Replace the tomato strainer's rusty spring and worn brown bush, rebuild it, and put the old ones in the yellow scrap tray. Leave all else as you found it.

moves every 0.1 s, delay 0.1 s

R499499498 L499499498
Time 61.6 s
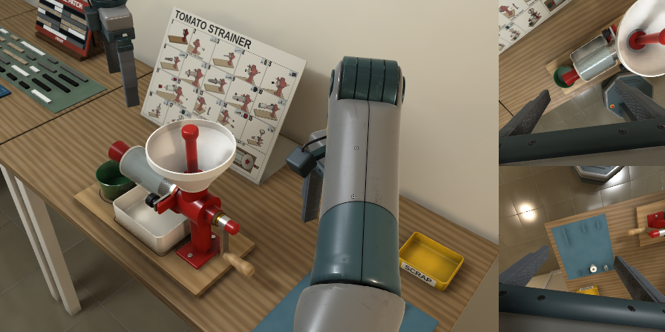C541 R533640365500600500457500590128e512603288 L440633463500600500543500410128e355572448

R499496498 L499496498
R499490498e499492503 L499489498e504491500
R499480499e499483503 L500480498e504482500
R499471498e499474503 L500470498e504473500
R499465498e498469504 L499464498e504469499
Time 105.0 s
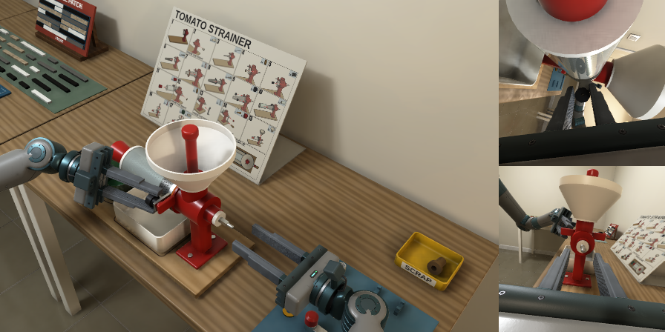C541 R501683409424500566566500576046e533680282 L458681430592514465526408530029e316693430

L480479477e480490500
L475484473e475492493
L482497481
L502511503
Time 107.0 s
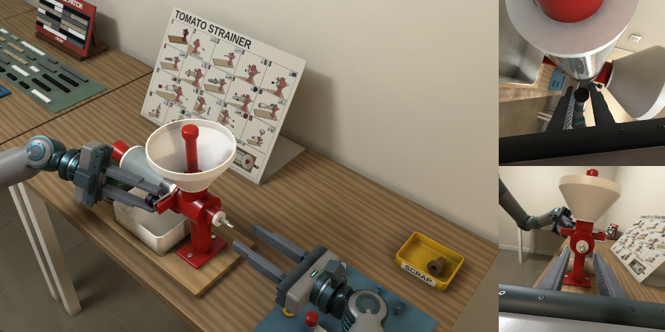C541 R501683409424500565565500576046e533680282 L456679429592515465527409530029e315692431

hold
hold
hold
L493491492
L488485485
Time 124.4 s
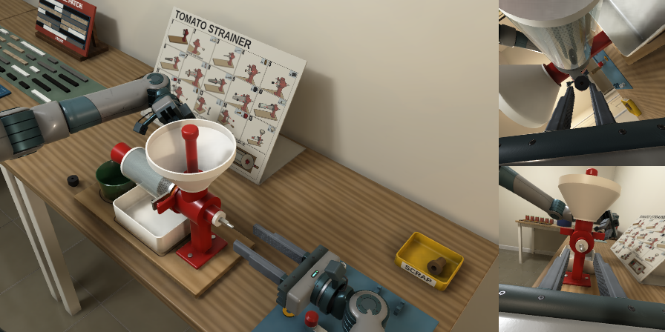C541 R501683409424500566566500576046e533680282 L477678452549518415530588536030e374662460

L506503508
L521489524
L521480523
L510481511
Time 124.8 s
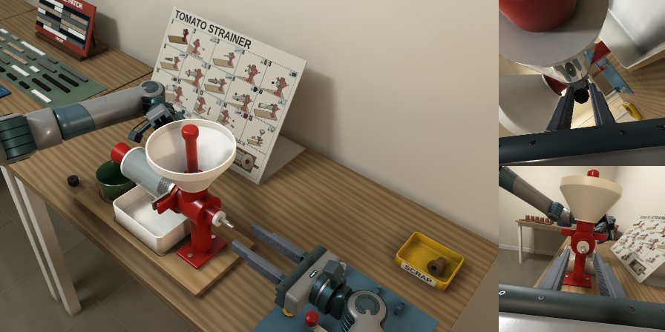C541 R501682409424500566566500576046e533680282 L476680452548517414532588535030e375664460

L490495489e482503503
L475508473e461516501
L477519476
L488516487
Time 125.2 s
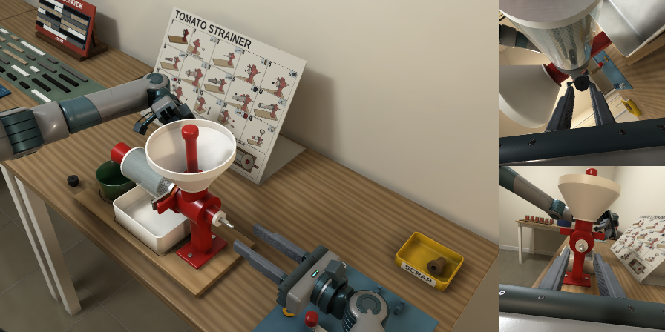C541 R501683409424500565565500576046e533680282 L477678453549518415530588536030e374662460

L507502509
L521489524
L521480523
L510481511
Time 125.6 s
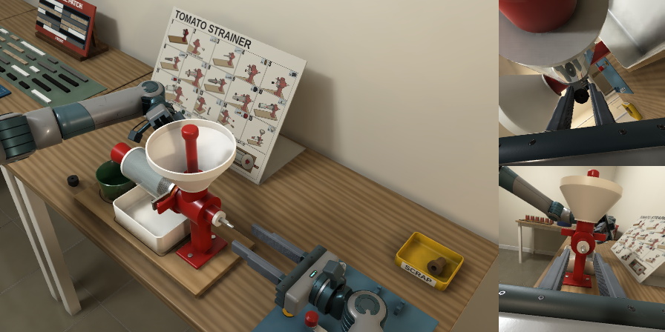C541 R501682409424500566566500576046e533680282 L476680452548517414532588535030e375663460

L491495490
L476508474
L477518476
L487516487
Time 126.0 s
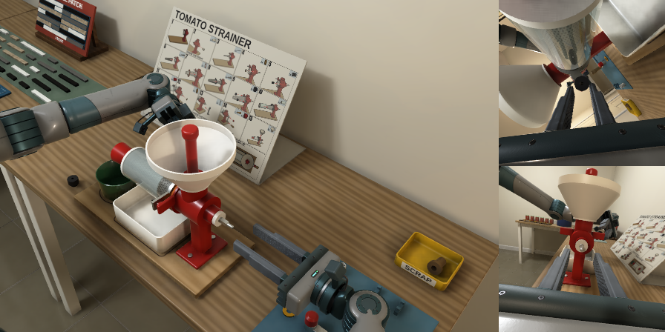C541 R501683409424500565565500576046e533680282 L477678453549518415530588536030e374663460

L506502508
L521489525
L521480522
L510481510
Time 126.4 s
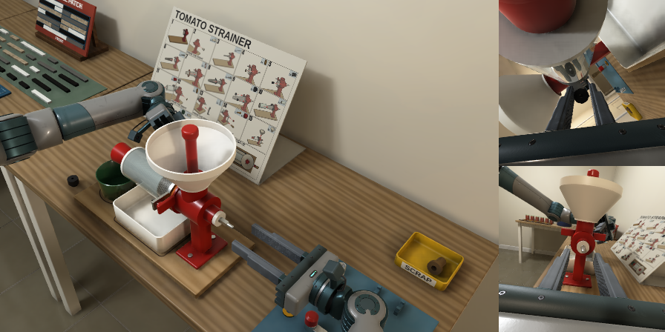C541 R501683409424500566566500576046e533680282 L476680452548517414532588535030e375664459

L490495489e481502504
L475508473
L476519476
L487516488
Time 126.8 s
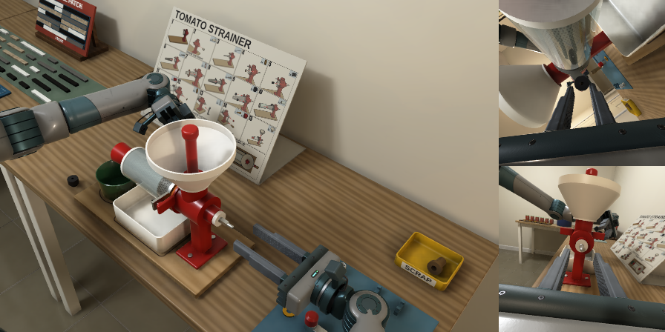C541 R501683409424500565565500576046e533680282 L477678453549518415530588536030e374662461

L507502509
L522488525
L521480523
L510481511
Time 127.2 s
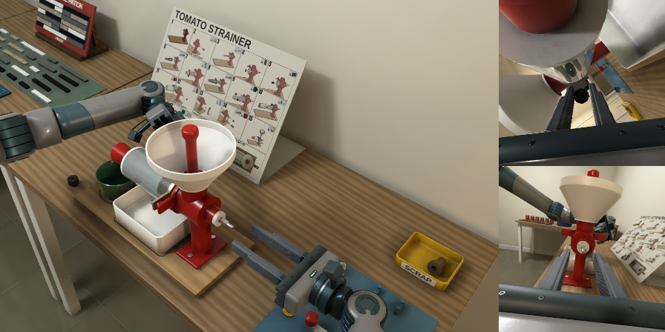C541 R501682409424500566566500576046e533680282 L476680452548517414532588535030e375663460

L490495488
L476508473
L477519476
L487516487
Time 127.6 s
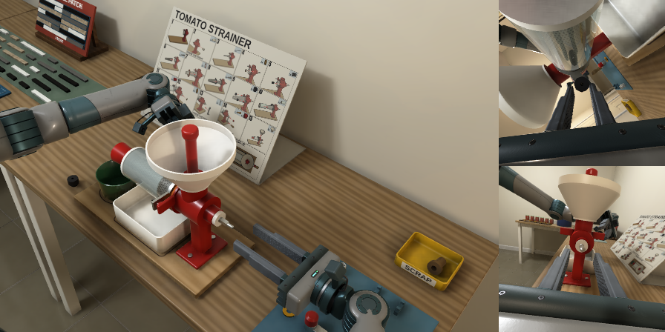C541 R501683409424500565565500576046e533680282 L477678453549519415530588536030e374663460

L500504500
L507494508
L508490508
hold
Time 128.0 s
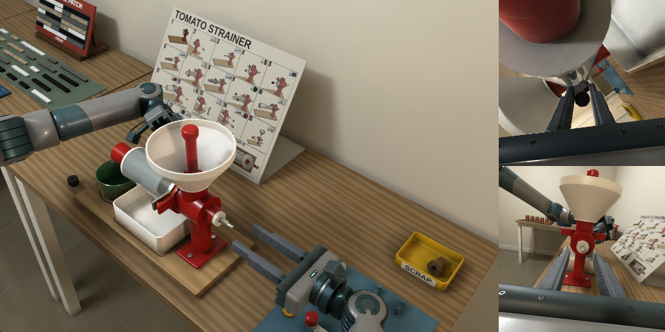C541 R501683409424500566566500576046e533680282 L474681450549518414531588536029e371665460

hold
hold
L499499499500500500471
hold
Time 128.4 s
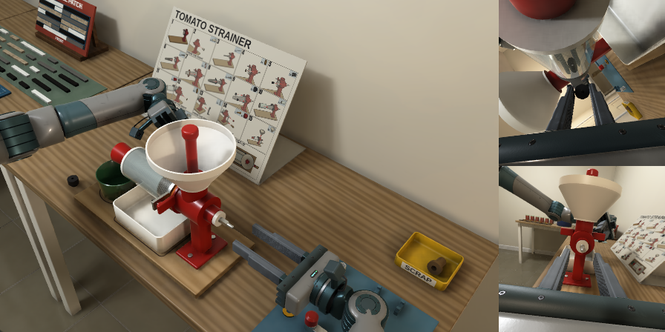C541 R501683409424500565565500576046e533680282 L476679452548518414531588536029e373664460

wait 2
L499498500
L497498501
L496499503
hold
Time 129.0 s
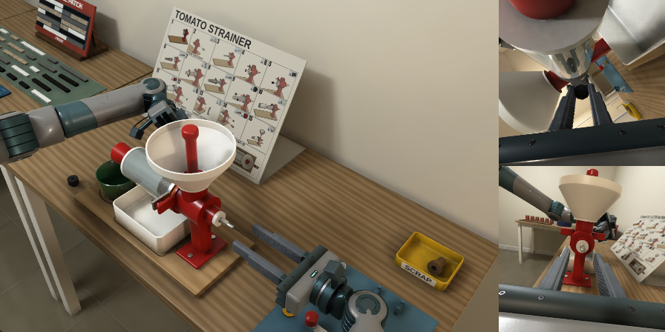C541 R501683409424500566566500576046e533680282 L476679452548518414531588536025e374664460

L497499501
hold
hold
hold
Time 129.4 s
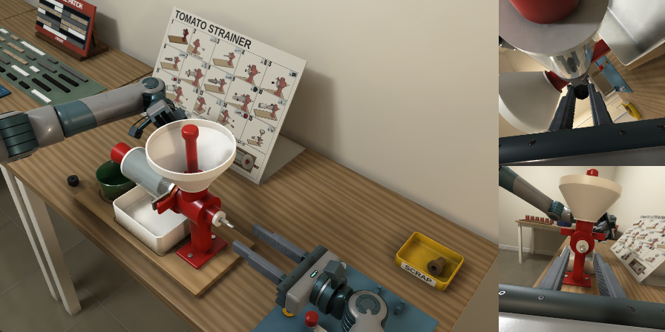C541 R501683409424500566566500576046e533680282 L475679453548518414531588536025e373664460

hold
hold
L498499500
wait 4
L490498507
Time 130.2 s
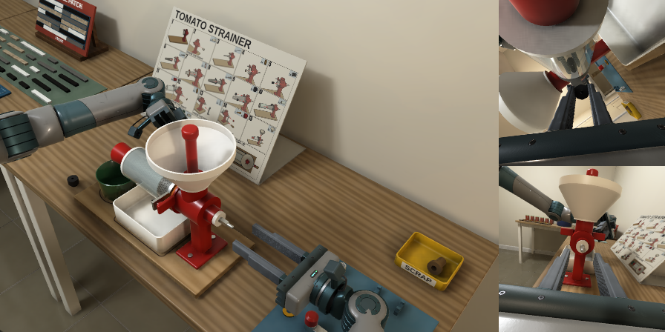C541 R501683409424500566566500576046e533680282 L475679453548518414531588536025e373664460

L480497515502502500500
L468490525509507500500e500474511
L459483530518514499500
L451477535527521499500
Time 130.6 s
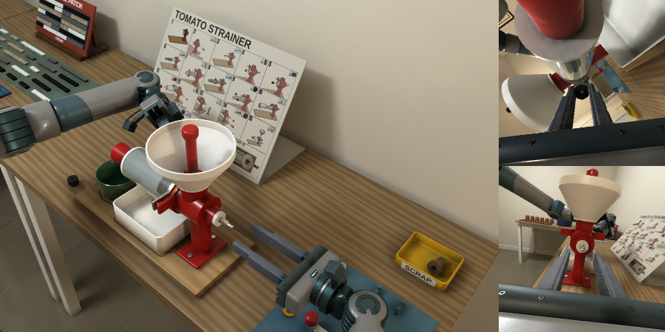C541 R501683409424500566566500576046e533680282 L469678458545521413532587538025e372661461

L444476539534526499500
L437483541538530499500e505431517
L432493543540531500500e493430517
L427503544540532500500e476433514
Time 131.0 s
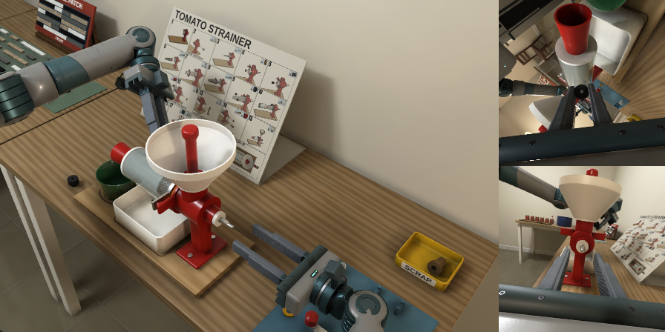C541 R501683409424500566566500576046e533680282 L452672470523551417547569556025e373644467

L424511546540531500500e463441512
L422516546540531500500e452454509
L424519546540531499500e443466505
L429525542540532499500e439481501
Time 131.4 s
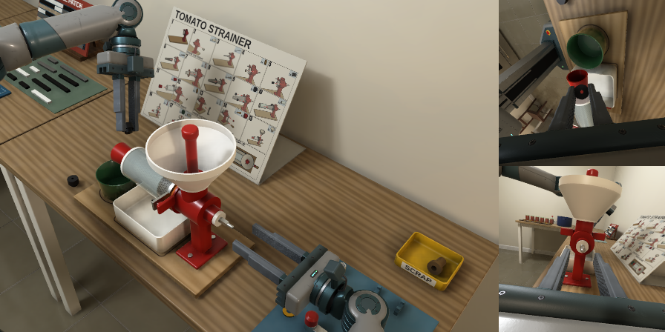C541 R501683409424500565565500576046e533680282 L429676484500582443567542561025e362625472

L435532538539532499500
L442544531539531500500
L449553526539531499500
L454559521540531499500
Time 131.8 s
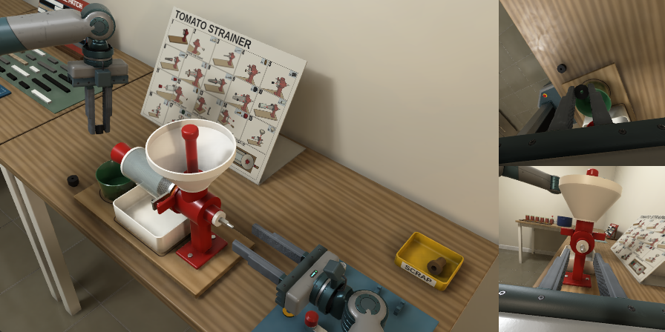C541 R501683409424500565565500576046e533680282 L408687496488598486586518548025e341621471

L460560517538530498500
L469557512532525498500
L478551507524519498500
L488545504514512499500
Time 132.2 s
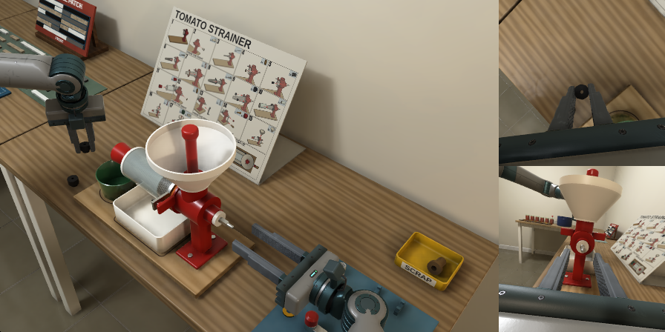C541 R501683409424500565565500576046e533680282 L396707502491596528597502523025e321627466

L494538501
L498529500
L499519499
L499510499
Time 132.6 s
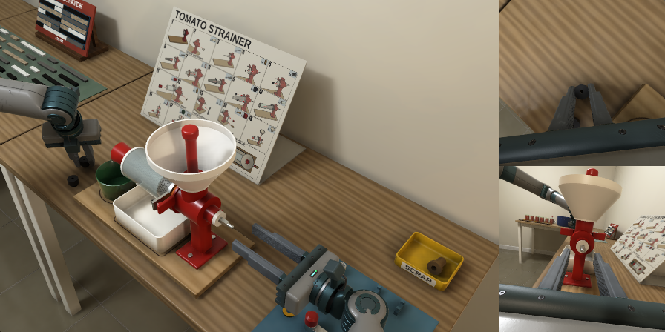C541 R501683409424500566566500576046e533680282 L394719503494593537599500516025e317632464

L499504499501500500515
L500501499501500500514
hold
hold
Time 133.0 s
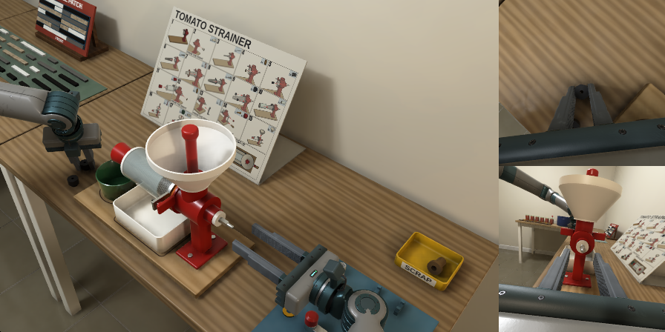C541 R501683409424500566566500576046e533680282 L394721503494593537599500516025e317633464

hold
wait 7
L500485497
L501470495499499499504
L505450491495497497500
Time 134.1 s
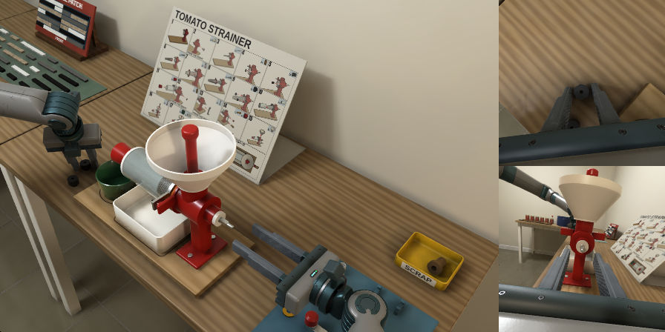C541 R501683409424500566566500576046e533680282 L394720503494593537599500516039e317633464

L510437487490494494512e499475502
L518429483482489490500
L524427479475485487510
L532431473470483484500
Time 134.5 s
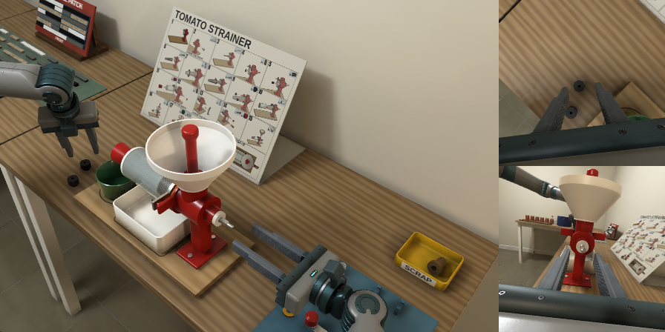C541 R501683409424500566566500576046e533680282 L397703500497596529598496521053e316627464

L539437468468482483510
L548451459468481482500
L555464451468480482510
L562477444468480482500e519508506
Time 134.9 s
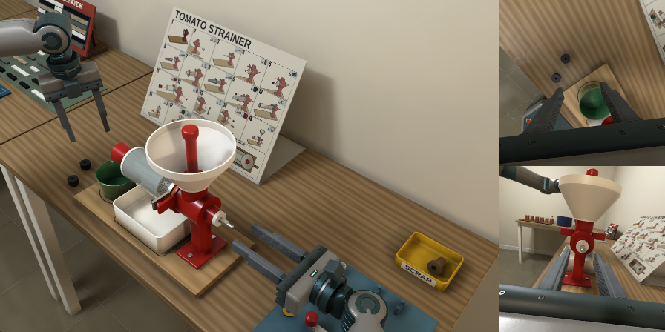C541 R501683409424500566566500576046e533680282 L408684491512599498590490542073e319622466

L565484441467481482510e518512505
L567488439467481482500e517517504
L566490440469481482503e513522502
L559498447474484485500e514522502
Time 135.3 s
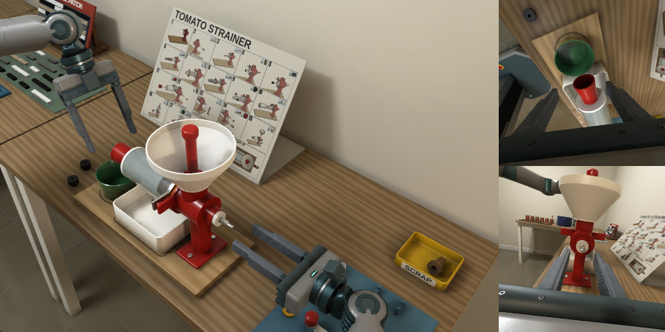C541 R501683409424500566566500576046e533680282 L427678473534589470577492563093e324624467

L551509454481488489500e516523502
L541521463488493493500
L533529470
L525528477
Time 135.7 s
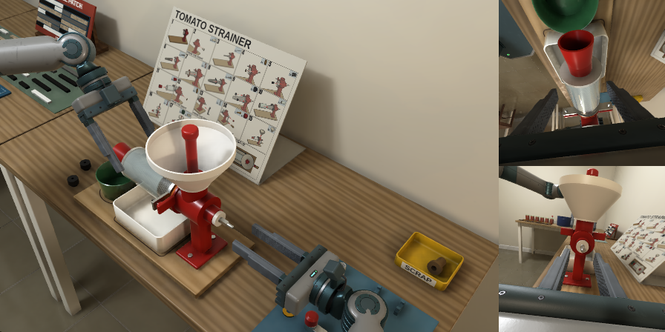C541 R501683409424500566566500576046e533680282 L445679458550575456567500575096e328631468

L517523483
L510514489
L504507494501500500460
L502502497501500500460
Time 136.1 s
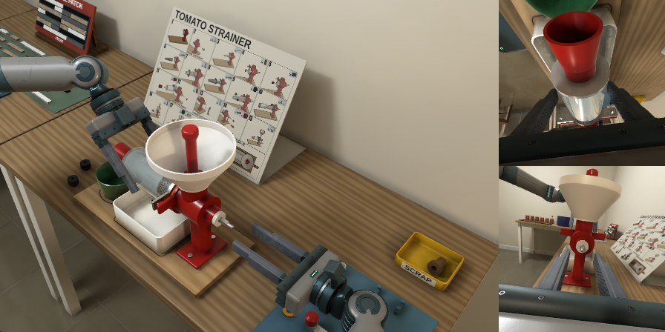C541 R501683409424500566566500576046e533680282 L451687453551573455566500575096e333636468

L500500498500500500460
L500500498500500500490
L500500499500500500490
L500500499500500500490
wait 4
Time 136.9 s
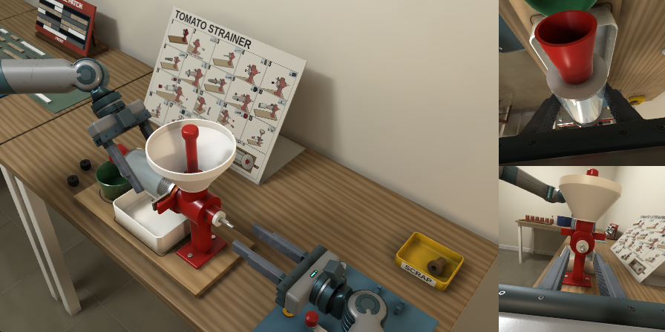C541 R501683409424500566566500576046e533680282 L452688452552573455566500575077e333636468

L493498504502500502500
L487497510503500503500
L479496517503500504500
L474496521503500503500
L468498526
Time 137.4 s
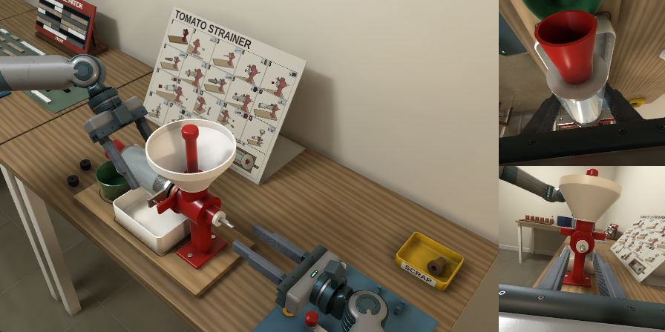C541 R501683409424500566566500576046e533680282 L448687455550575456566500575077e331635468

L464498530
L459498534
L455498538
L452499541e476493493
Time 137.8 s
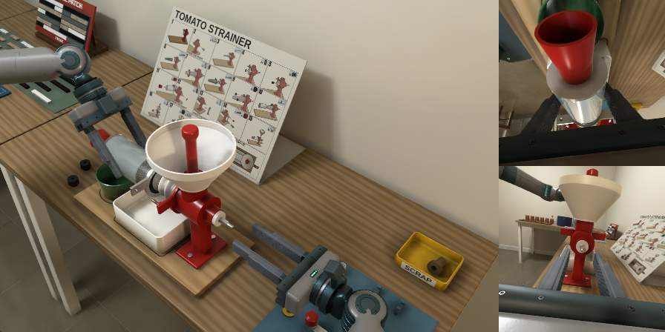C541 R501683409424500566566500576046e533680282 L437687465549576458566500575077e324634466

L449499543501500501500
L447498545504501504500
L446496547510502508500
L443493551519504516500
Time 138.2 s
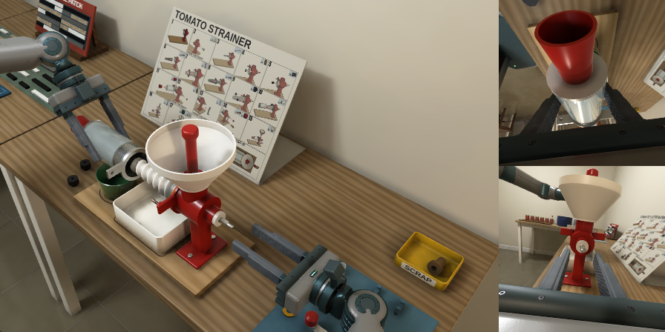C541 R501683409424500566566500576046e533680282 L421687479547578459566500575077e316631464

L440489556528506523500
L438485560535507528500
L438482563538508531500e501473502
L437483564540508532500
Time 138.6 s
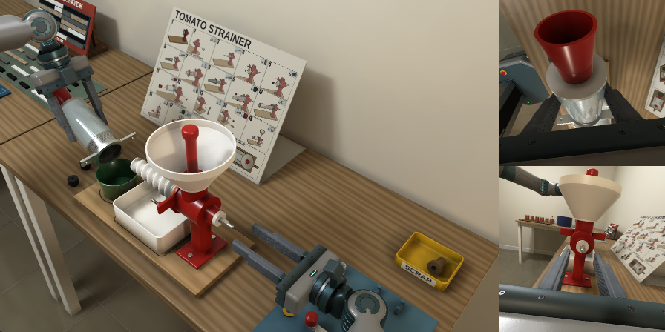C541 R501683409424500566566500576046e533680282 L402685497525595481572495569077e313625463

L437487565540508532500
L438496564540508532500
L439504563540508532500
L440510562540509531500
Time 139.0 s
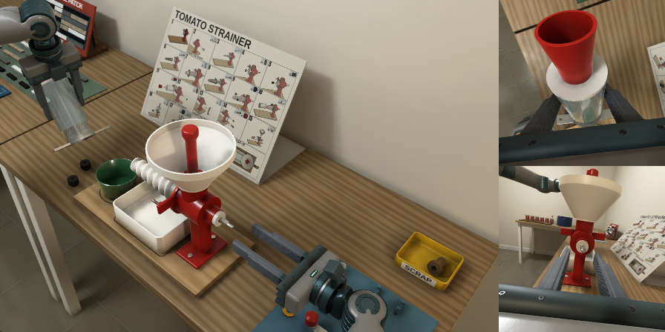C541 R501683409424500566566500576046e533680282 L382683517491597522580493560077e312620463

L443513559538509530500e494510497
L452511549533508526500
L464508538527506521500
L479503523518504513500
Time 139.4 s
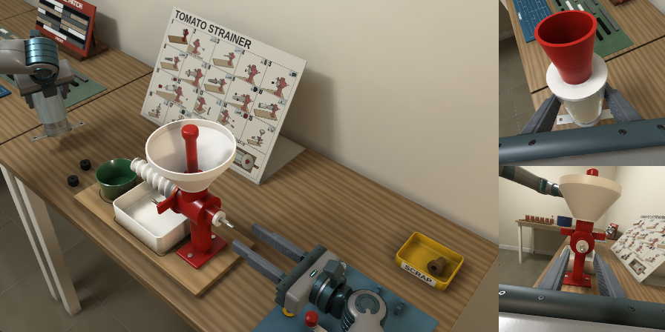C541 R501683409424500566566500576046e533680282 L365688535467575558586498551077e310623462

L490500511510503507500
hold
hold
hold
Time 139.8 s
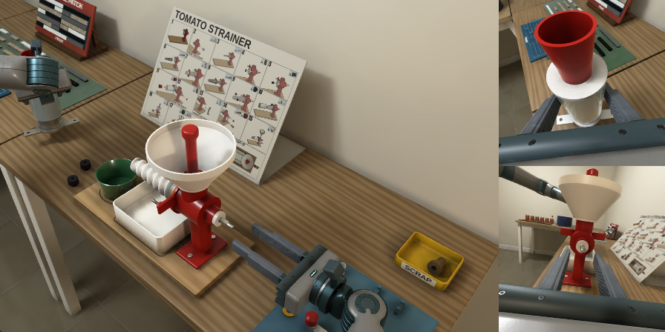C541 R501683409424500566566500576046e533680282 L361689540463565567587500548077e309625462

hold
hold
hold
L501498498
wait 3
L501509498501500500500
L502520497
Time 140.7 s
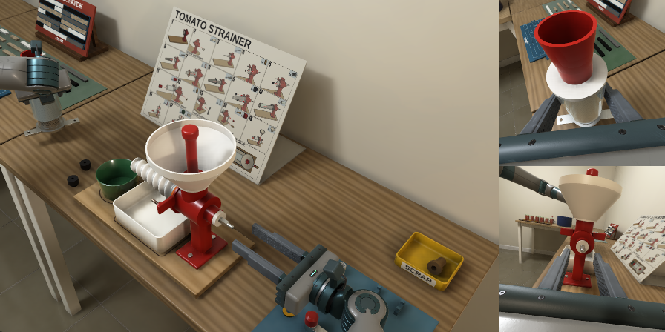C541 R501683409424500566566500576046e533680282 L361689540463564567588500548077e309625462

L501526497502500500500
L501526497
L500520498
L500514498
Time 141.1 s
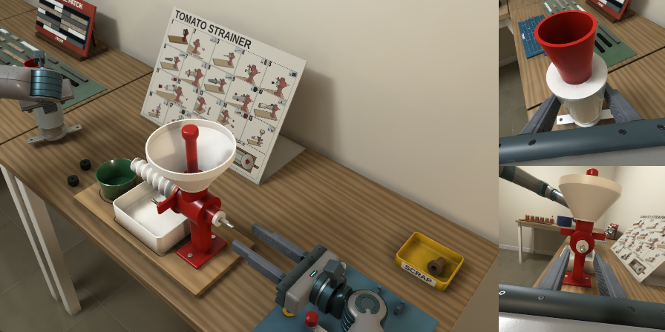C541 R501683409424500566566500576046e533680282 L361696539463563568588499548077e311628462

hold
L500503498500500500519
hold
hold
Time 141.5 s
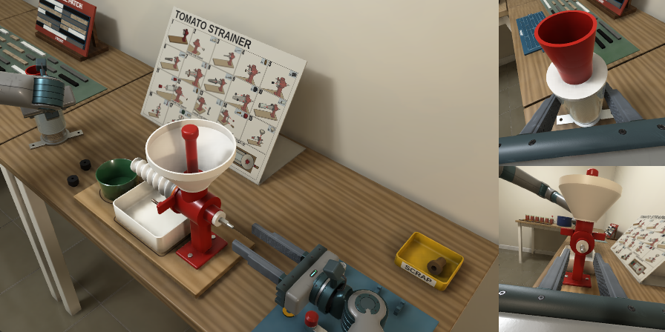C541 R501683409424500566566500576046e533680282 L361700539463563568588499548077e312629462

hold
hold
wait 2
L505490490
L510481480
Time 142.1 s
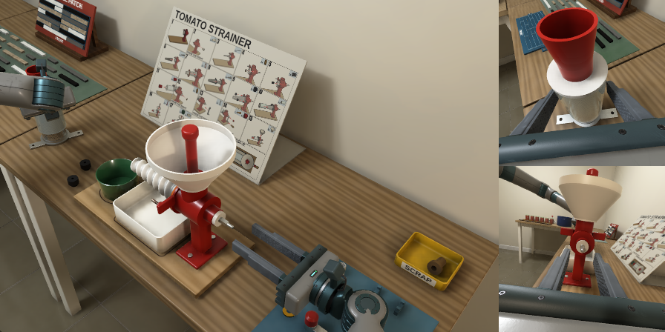C541 R501683409424500566566500576046e533680282 L361700539463563568588499548096e312629462

L519468466e502490502
L525460455498500499503e506486504
L535460448492499494500
L544463445485497489493
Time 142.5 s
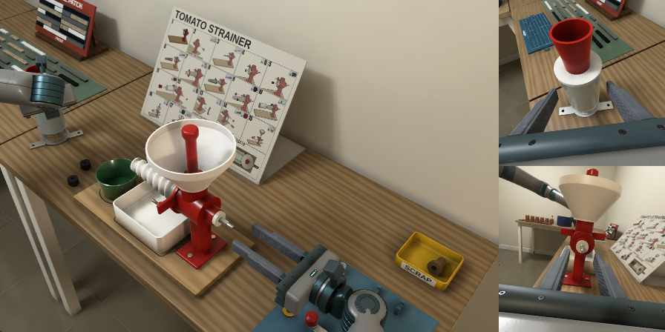C541 R501683409424500565565500576046e533680282 L366693531464564568588498548097e311627462

L552468443479495484500
L557472442474494481488
Re499500502 L560473441472494479500e523486509
L562473440471494477485e524485509
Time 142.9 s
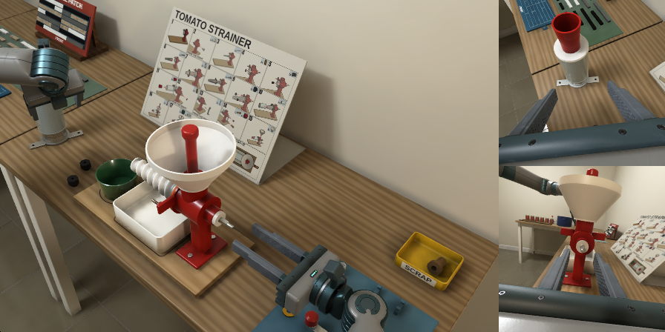C541 R501683409424500566566500576046e533680282 L381683514472580554585495552099e316623465

L562472439470494477500
L564473439470494476497
L564477439470494476500
L566482439470494476497
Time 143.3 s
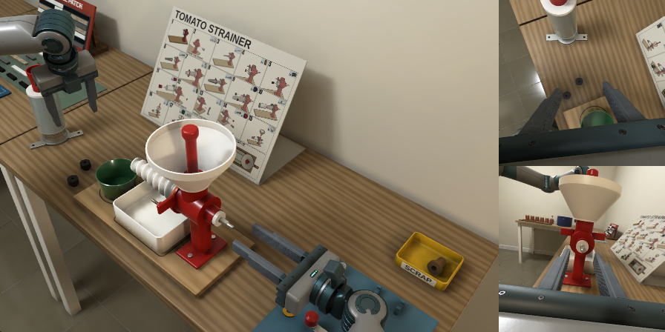C541 R501683409424500566566500576046e533680282 L400675496491596525580492560081e322619467

L567491440470494476500e519509505
L569498440470494476497
L570504441470494476500
L571506441470494476497
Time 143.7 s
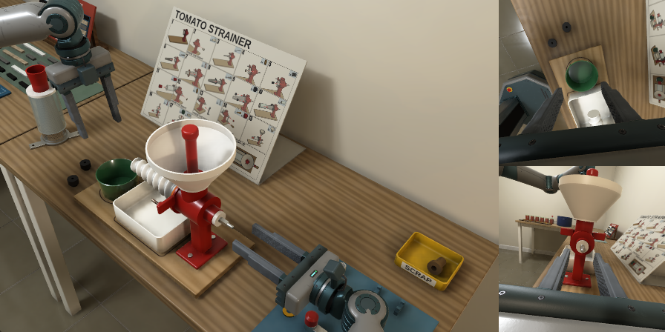C541 R501683409424500566566500576046e533680282 L420671477515599494574493567075e328621469

L571507442470494476500
L569508444472494477500
L561513450477495481500e518534499
L551519458483496486500
